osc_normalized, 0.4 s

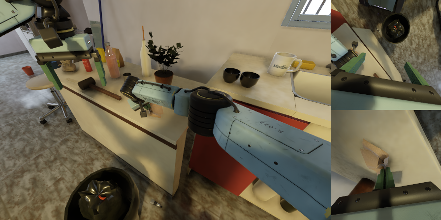R 656 -35 787, 47 -26 -84, -18 91 -38, 2. L 492 152 1032, 0 0 -100, 0 100 0, 110. Camera 105 -17 1220, 75 -15 -64, -20 -98 0

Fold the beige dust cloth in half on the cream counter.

[0.010, 0.002, -0.008, 0.010, 0.000, 0.024, 0.91, 0.000, 0.000, 0.000, 0.000, 0.000, 0.000, -1.00]
